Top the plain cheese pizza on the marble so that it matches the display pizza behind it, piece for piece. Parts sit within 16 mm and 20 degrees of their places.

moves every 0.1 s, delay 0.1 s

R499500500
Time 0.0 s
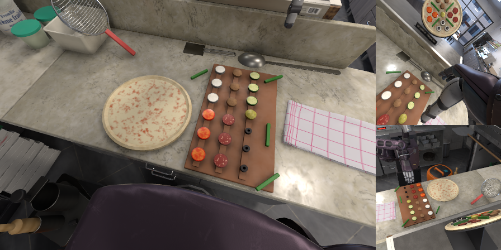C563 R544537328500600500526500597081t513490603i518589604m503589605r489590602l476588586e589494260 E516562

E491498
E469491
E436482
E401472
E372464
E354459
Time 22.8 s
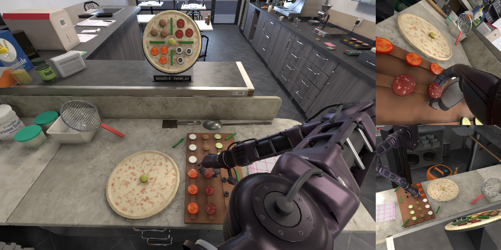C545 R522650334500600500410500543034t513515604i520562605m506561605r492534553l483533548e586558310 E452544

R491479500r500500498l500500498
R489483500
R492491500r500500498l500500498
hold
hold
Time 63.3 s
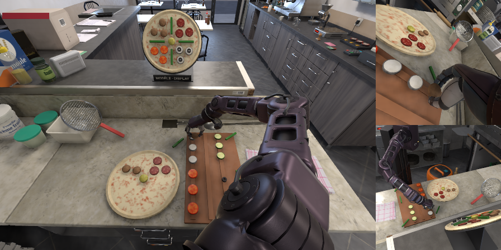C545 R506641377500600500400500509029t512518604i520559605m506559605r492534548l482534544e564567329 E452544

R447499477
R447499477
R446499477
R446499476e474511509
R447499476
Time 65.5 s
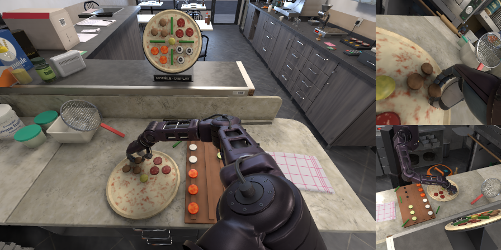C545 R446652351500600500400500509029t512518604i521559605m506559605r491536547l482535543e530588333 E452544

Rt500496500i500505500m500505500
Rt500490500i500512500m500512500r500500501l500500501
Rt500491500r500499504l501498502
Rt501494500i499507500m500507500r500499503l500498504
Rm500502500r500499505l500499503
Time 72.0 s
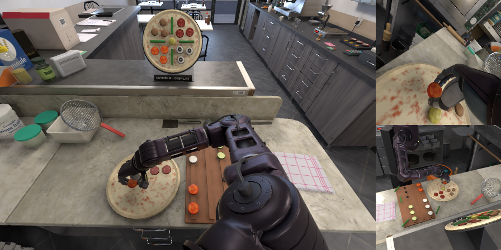C545 R448645321500600500400500509033t512517604i520562605m505562606r492534548l482535544e536588333 E452544

R500515498
R500511499
R500505499
hold
hold
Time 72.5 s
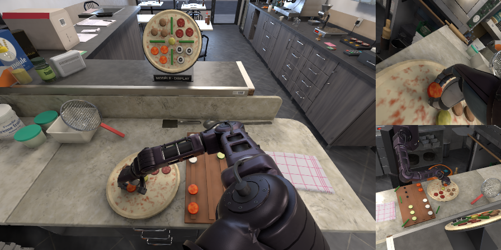C545 R447652320500600500400500509033t512517604i520562605m505562605r492534548l482535544e533592331 E452544

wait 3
R501499500
hold
R500500499
hold
hold
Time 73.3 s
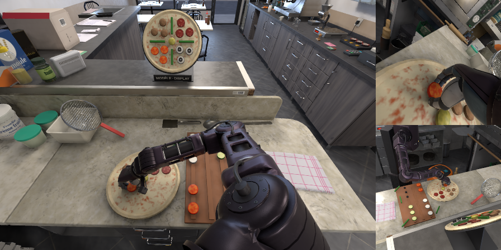C545 R447652321500600500400500509033t512517604i520562605m505562606r492534548l482535544e534591331 E452544

Rt501509498i499496499m500495498r500501499l500500499
Rt500503500i500499500m500498500r500501500l500500499
Rt500499500i500501500m500501500r500499500l500500501
Rt500497500i500503500m500503500r500499500l500500501
Rt500495500i500505500m500506500
Rt500492500i500508500m500509500r500500503l500500501
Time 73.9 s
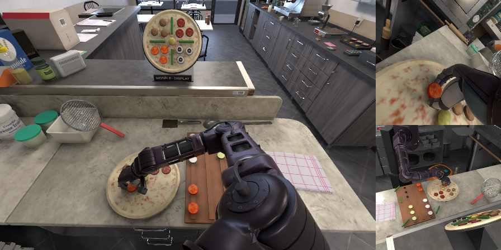C545 R447652321500600500400500509036t512515604i520563605m505563606r492534548l481535544e534591331 E452544

Rt500494500i500506500m500506500l501498503
Rr500500506l500499503
hold
Rl500500501
R500497499r500500502l500500501
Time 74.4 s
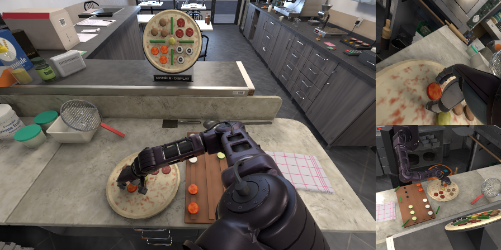C545 R447652321500600500400500509050t512508604i520570605m505571606r492534553l481533547e534591331 E452544

R500487499
R504476499l500500501
R518470498l501499503
R535472497
R548481496
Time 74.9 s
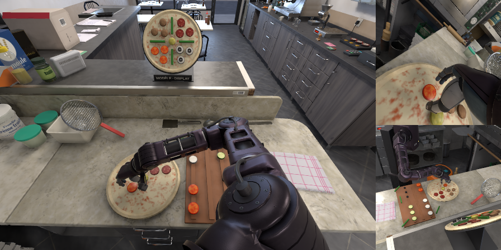C545 R450644320500600500400500509051t512508604i520571605m505571606r492534555l482533548e538587333 E452544

R554492496
R557498496
R557500495
R556500495
R557501496
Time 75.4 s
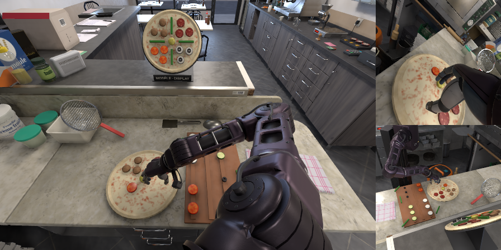C545 R476639319499600500400499510051t512508604i520571605m505571606r492534555l482532550e561572330 E452544

R555502496
R551505496
R540512497
R528518498
R514520498
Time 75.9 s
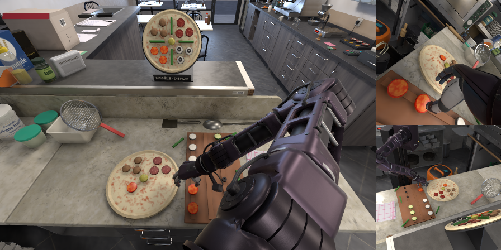C545 R502641318499600500400499509051t512508604i520571605m505571606r492534555l482532550e574553323 E452544

R504518499
R499515499
R499510500
R499505499
hold
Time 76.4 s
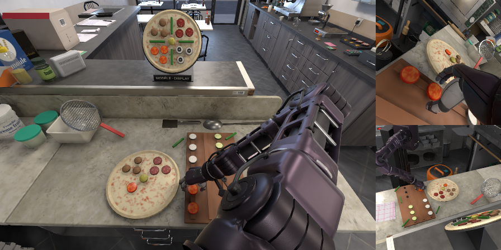C545 R506649318500600500400500509051t512508604i520571605m505571606r492534555l482532550e574557324 E452544

hold
R499500500
hold
Rt501512500i500488500m500488500
hold
Rt500512500i500489500m500489500
Rt500503500i500499500m500499499l500500499
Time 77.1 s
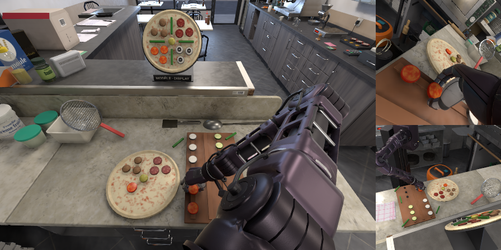C545 R506650318500600500400500510034t513515605i520562605m505562606r492534555l482532550e574557324 E452544

Rt500508498i500499499m500498498r500500498l500500498
Rt501512497i499497499m500496498l501500498
R499495499r500500497l501500498
R498486499t501511498i499493499m500493498l501500498
R495480500r500500498
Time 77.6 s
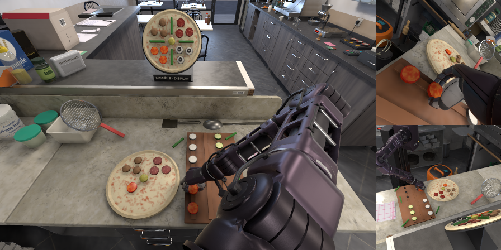C545 R506649318500600500400500510033t513517604i520562605m505563605r492534553l483532548e574557323 E452544

R490479500r500500498l500500498
R490484500r500500498l500500498
R493492499
R497498499m500494499r500500498l500500498
hold
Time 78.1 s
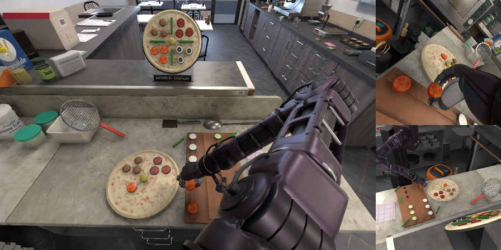C545 R503641318500600500400500510032t513517604i520561605m505562605r492533550l483533545e575552323 E452544

hold
Rr500501499l500501499
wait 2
R498501500
Rr499501499l500501499
hold
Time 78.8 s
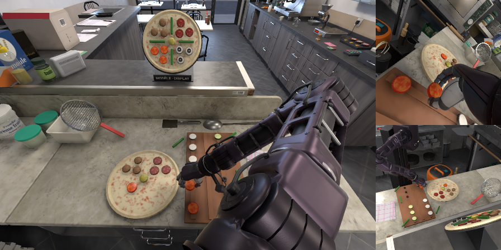C545 R503642318500600500400500510032t513517604i520561605m505562605r492534548l482534544e575552323 E452544

hold
R487498499500504500500
R473497500500508500500
R458496500500510500500r500501499l500501500
R449496501500511500500
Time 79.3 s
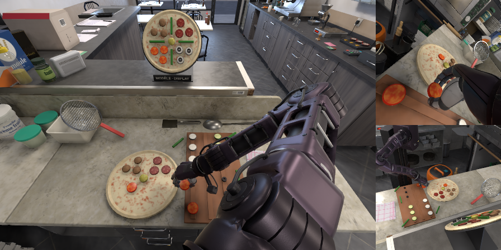C545 R496641318500600500401500517032t513517604i520561605m505562605r491535547l482534543e573556324 E452544

R443498501500511500500e465543516
R441499501501511500500
R441499501501511500500
R443499500500511500500
R443499500500510500500
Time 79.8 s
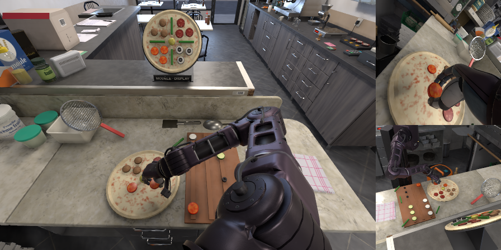C545 R468641319500600500406500535032t513517604i520561605m505562605r491536547l482535543e555578331 E452544

R443500501501510500500
R444502501501511500500e443524499
R447505500501511500500
R457512500501510501500
R470519500501509501500
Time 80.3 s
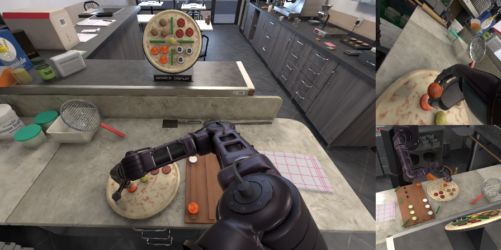C545 R441642319501600500414501552032t513517604i520561605m505562605r491536547l482535543e527592331 E452544

R485521500500506501500
R495519499
R500515499
R501510499501500500500
R500506499
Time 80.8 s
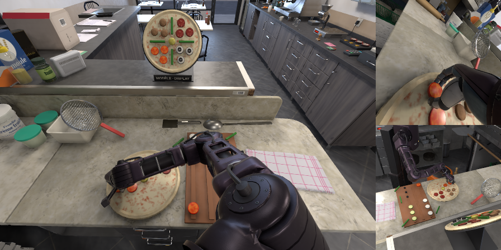C545 R435651319500600499418500558032t513517604i520561605m505562605r491536547l482535543e518599327 E452544

hold
hold
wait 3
R501499498
hold
hold
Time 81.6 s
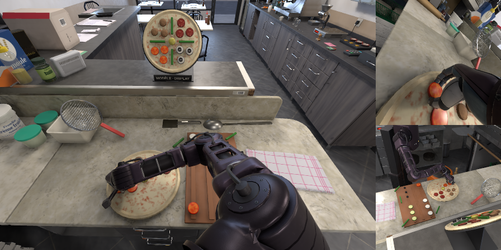C545 R435652319500600500418500558032t513517604i520561605m505562605r491536547l482535543e519599327 E452544

hold
Rt500506499i500497499m500497499
Rt500499500i500499500m500499500
Rt500498500i500502500m500502500
Rt500496500i500505500m500504500
Rt500493500i500509500m500509500r500500501l500500501
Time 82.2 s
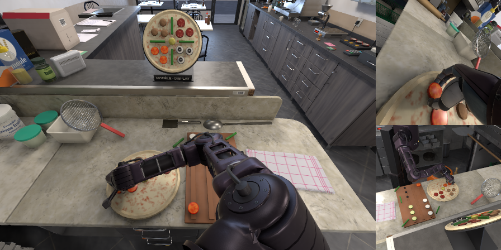C545 R435652319500600500418500558036t513514604i520562605m505563605r491536547l482535543e519599327 E452544

Rr500498505l501497503
Rm500505500r500499504l500499503
Rm500501500r500498504l501498505
Rr500500504
Rl500500503
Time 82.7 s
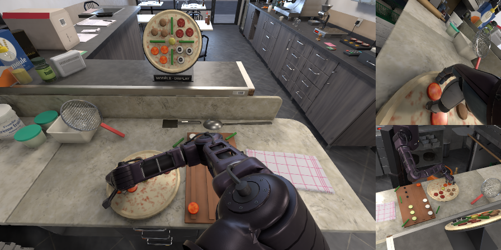C545 R435652319500600500418500558050t513508604i520570605m505571605r492534551l482533547e519599327 E452544

R500493499l500500501
R501481499500499500500r500500502l500500502
R509473497500494500500
R522471493500488500500e524478515
R535476490500483500500
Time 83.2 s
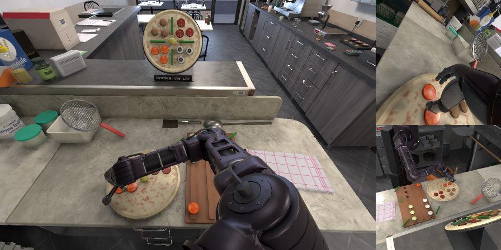C545 R438644319500600500415500553050t513508604i520570605m505571605r492534555l482533550e521597329 E452544

R544486487500481500500
R548495486500480499500
R549499486500481499500
R549500486499481499500
R549500485499481500500
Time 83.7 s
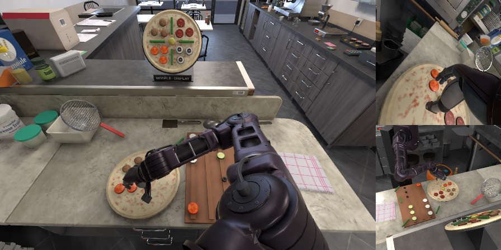C545 R460639313500600501403500523050t513508604i520570605m505571605r492534555l482533550e542585333 E452544

R548500486499481500500
R548501486500481500500
R549501486500480499500
R549501486500480499500
R548501487499481499500
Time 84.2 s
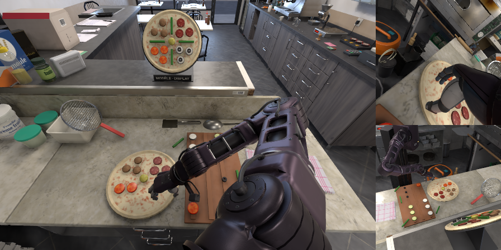C545 R485639307500600501401500489050t513508604i520570605m505571605r492534555l482533550e563569329 E452544

R548503487499481500500
R542509488499482500500
R531517491500485500500
R517521494500490499500
R507520497
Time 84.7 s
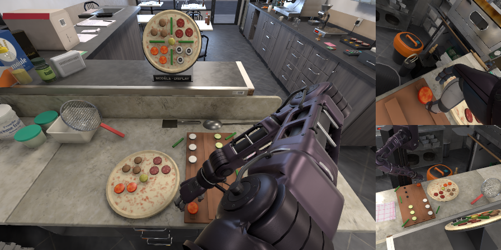C545 R505644302499600500408499461050t513508604i520570605m505571605r492534555l482533550e574556324 E452544

R501516498
R499512499
R499507498
R499503499
hold
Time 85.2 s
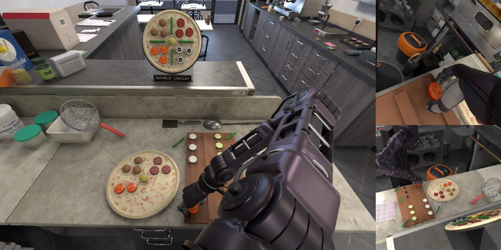C545 R506650301500600500409500459050t513508604i520570605m505571605r492534555l482533550e572560325 E452544

R499500499
hold
Rt500507500i500494500m500494500
Rt500513500i500487500m500488500
Rm500488500
Rt500503500i500499500m500498499
Rt501507499i499499500m500498499r500500498l500500498
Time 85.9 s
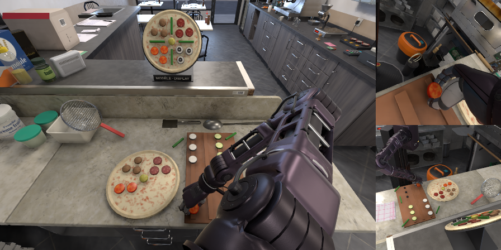C545 R506650301500600500409500459034t513515605i520561605m505562606r492534555l482533550e572560325 E452544

Rt501512497i499497499m500497498l501500498
R499499499t501511498m500495499r500500497
R499491499t500511498i500493499m500493498l501500498
R498482499r500500498
R493479499r500500498l500500498
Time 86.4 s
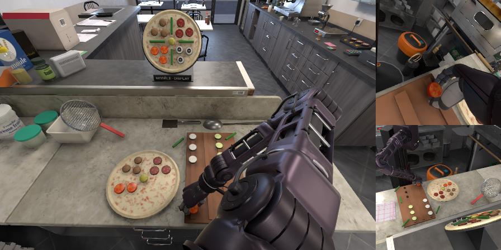C545 R506649301500600500409500459033t513517604i520562605m505563605r492534553l483533548e573559324 E452544

R488481500i499494499r500500498l500500498
R490489500
Rt501512498r500500498l500500498
hold
hold
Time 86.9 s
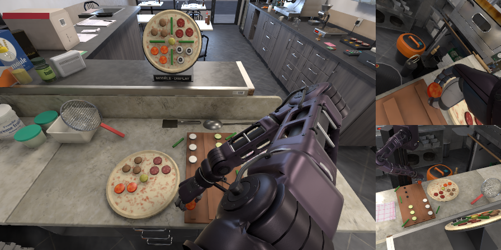C545 R503642302500600500409500459032t512517604i520561605m505562605r492534550l482533545e574556324 E452544

Rm500494499r500501498l500501499
hold
R498500499
hold
R498500499
Rr500501499l500501499
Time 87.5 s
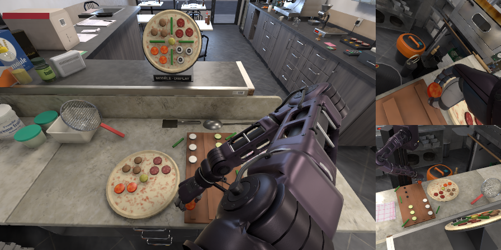C545 R503642302500600500409500459032t512517604i520561605m505562605r492535548l482534544e574556324 E452544

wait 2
R486498500500502500500
R472497502500504500500
R457497504500506500500
R448498506500506500500
R443498507500506500500e463534516
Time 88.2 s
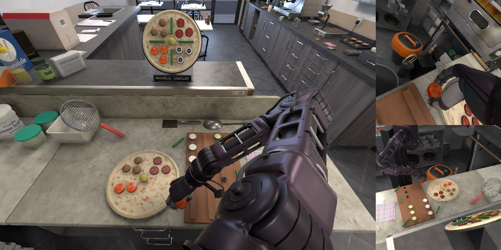C545 R493641303500600500407500463032t513517604i520561605m505562605r492536547l482535543e569563327 E452544

R442498507500506500500e458530516
R441499507501507501500e455529513
R442500506501507501500e454528509
R443501506501507500500e453527505
R446504506500506500500
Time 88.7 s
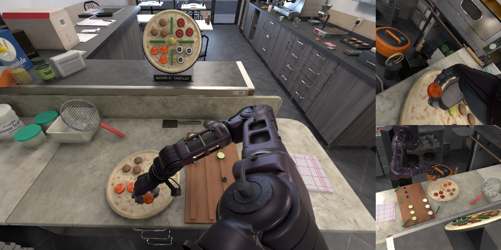C545 R465640306500600500404500474032t513517604i520561605m505562605r492536547l482535543e548579334 E452544

R455512505500506501500
R467519503501506501500
R483522501
R495520500
R501516499
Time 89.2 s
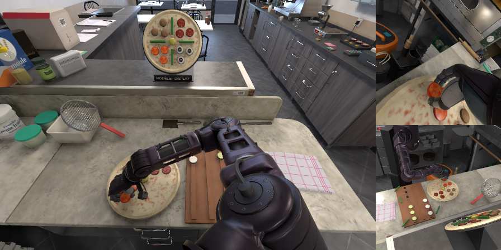C545 R445647309500600500401500483032t513517604i520561605m505562605r492536547l482535543e530590332 E452544

R501510499
R500505499
hold
hold
hold
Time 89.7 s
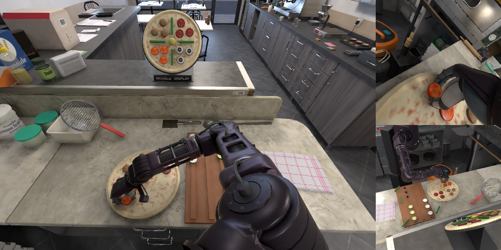C545 R445652309500600500401500483032t513517604i520561605m505562605r492536547l482535543e530592331 E452544

R500500499
hold
R501500499
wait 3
Rt501506499i500497499m500497499
Rt501500500i500499500m500499500
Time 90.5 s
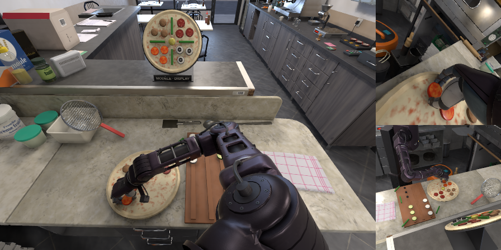C545 R445652309500600500401500483032t513517604i520561605m505562605r492536547l482535543e530592331 E452544

Rt500498500i500502500m500502500
Rt500496500i500504500m500504500
Rt499492500i500509500m500509500r500500501l500500501
Rr500497503l501498502
Rt500495500m500504500r500499505l500498504
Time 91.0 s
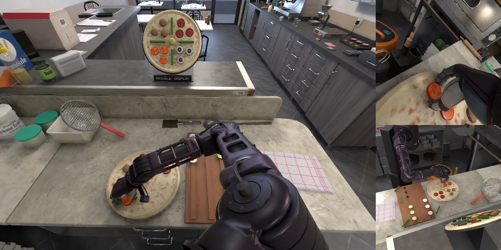C545 R445652309500600500401500483045t512511605i520568605m505568605r492535547l482535543e530592331 E452544

Rr500499503l500499503
R500493499r500500502l500500502
R501480499r500500502l500501503
R509471505
R523470515r500500502l500500501
